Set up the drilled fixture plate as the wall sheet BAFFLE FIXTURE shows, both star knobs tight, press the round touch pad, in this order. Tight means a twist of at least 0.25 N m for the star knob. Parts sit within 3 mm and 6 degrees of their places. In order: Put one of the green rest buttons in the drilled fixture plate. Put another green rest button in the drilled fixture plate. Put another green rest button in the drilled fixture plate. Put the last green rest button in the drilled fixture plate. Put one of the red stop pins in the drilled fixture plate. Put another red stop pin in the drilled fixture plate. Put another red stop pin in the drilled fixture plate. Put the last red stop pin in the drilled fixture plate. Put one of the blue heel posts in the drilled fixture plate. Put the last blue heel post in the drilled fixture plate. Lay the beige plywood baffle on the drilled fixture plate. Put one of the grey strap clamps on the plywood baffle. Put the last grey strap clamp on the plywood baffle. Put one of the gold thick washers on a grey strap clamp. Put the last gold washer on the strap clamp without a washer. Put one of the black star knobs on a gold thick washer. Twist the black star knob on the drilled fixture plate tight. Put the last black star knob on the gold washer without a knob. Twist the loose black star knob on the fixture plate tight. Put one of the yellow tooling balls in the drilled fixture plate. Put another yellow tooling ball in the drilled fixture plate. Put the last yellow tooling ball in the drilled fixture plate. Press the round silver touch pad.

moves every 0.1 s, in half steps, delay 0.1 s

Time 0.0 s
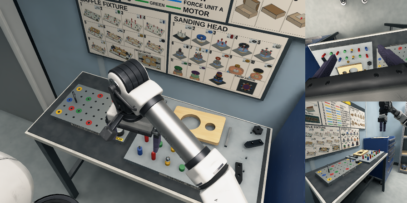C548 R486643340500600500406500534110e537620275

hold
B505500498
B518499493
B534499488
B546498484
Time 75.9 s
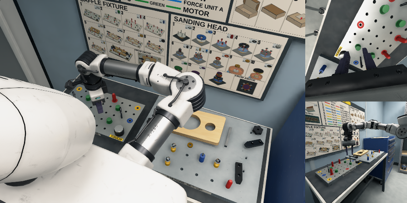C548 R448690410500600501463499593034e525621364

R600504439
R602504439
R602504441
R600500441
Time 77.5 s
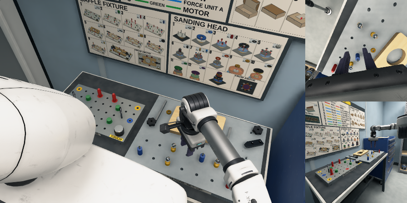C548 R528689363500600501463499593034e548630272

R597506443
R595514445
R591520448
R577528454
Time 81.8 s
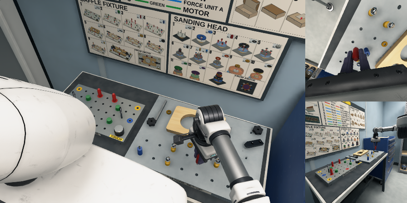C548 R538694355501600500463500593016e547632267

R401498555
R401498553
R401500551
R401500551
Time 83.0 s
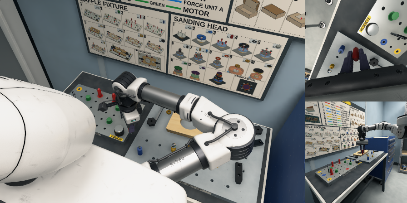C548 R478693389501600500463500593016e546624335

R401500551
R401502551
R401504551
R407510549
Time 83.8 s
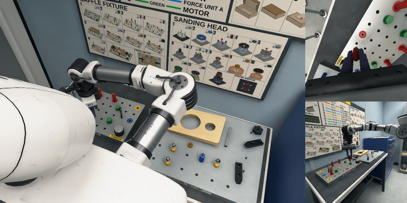C548 R436697410501600500464500593016e517626372

R474540517
R488536508
R496528502
R500516498
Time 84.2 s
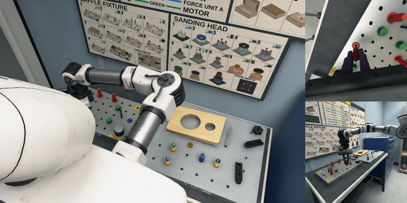C548 R429705414500600500463500593016e510631378

hold
hold
hold
R500500500
R502504500
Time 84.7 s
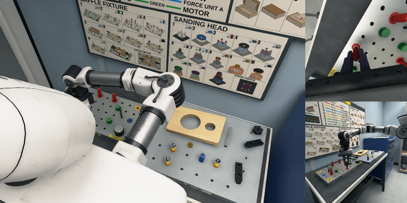C548 R429707414500600500463500593016e511632378

R502506500
R502508500
R502510500
R500512498
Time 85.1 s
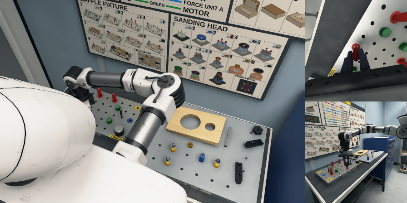C548 R429708414500600500463500593016e511632378

R500512498
R500512500
R502512500
R500512500
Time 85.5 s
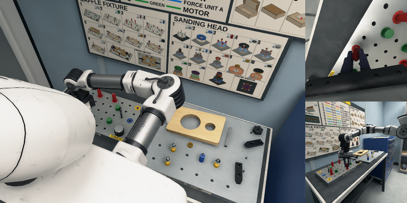C548 R429711414500600500463500593016e511634378

R500508500
hold
hold
R500502500500500500518
hold
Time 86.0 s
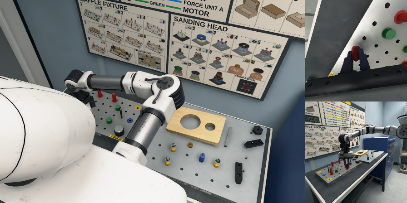C548 R429712414500600500463500593016e511634378

hold
hold
hold
hold
R500496500
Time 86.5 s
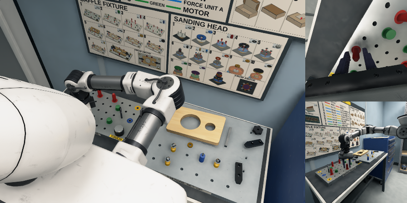C548 R429713414500600500463500593034e511634379

R502484500
R502468500
R502448498
R508432494
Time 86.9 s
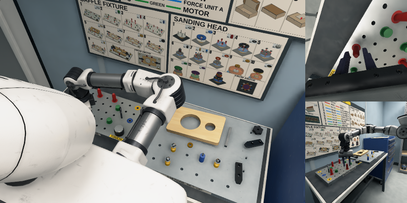C548 R430708414500600500463500593034e511633378

R526424483
R547428471500500500505
R565444456
R577464448
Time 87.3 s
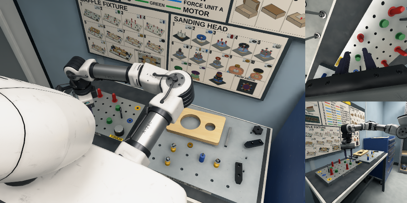C548 R436693409500600501463499593034e516625372

R585480444
R586488442498500500505
R586494440498500500497e572504414
R588500438e568510406
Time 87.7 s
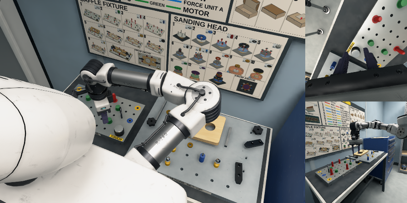C548 R452689399500600501463499593039e532621357

R590504440
R588508442
R583512446
R575518450
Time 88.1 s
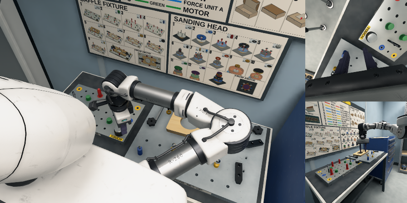C548 R472690385500600501463499593036e545623335

R561528458
R549534467
R531538479
R516538490
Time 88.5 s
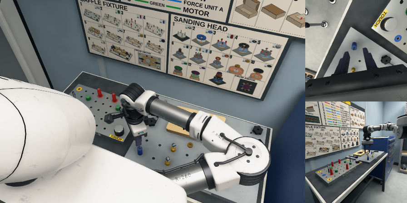C548 R483695377500600500463499593036e552628317

R506532496
R502522498
hold
R500504500
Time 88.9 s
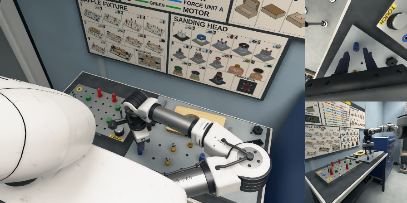C548 R486701375500600500463500593036e553631315

hold
R500500500
R500502500
R502516502
R502532504
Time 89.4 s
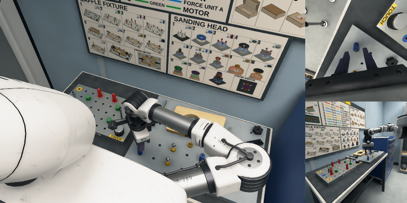C548 R486702375500600500463500593036e553631315

R500544504
R500548500
R500540500
R500526500
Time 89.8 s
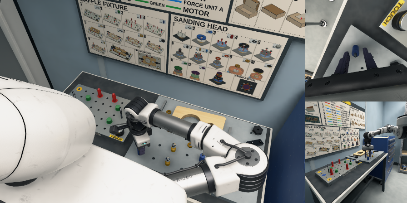C548 R486710376500600500463500593036e553635317

R500512500
hold
hold
R500500500500500500472
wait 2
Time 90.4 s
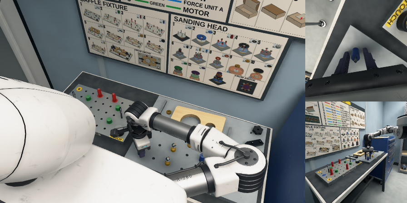C548 R486714376500600500463500593036e553637318

hold
hold
hold
R500496500
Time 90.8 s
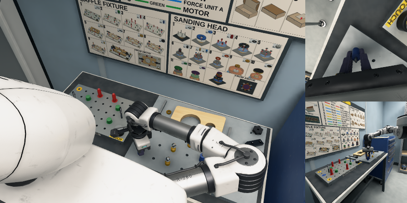C548 R486714376500600500463500593019e553637318

R498484500
R498466498
R498444500
R498426502
